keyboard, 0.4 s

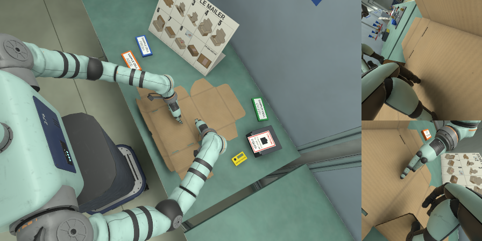R 209 908 275, 25 96 13, -40 -2 91, 18, tips 14 18 91, 14 60 91, 5 36 63. L 98 960 360, 19 98 10, -51 2 86, 55, tips 10 8 104, 9 -82 106, 5 -38 53. Base. Camera 971, 12 94 33, 99 -12 0

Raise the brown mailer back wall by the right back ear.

R> d4 r41 s38 q3 l2 x1 L> s1 x15
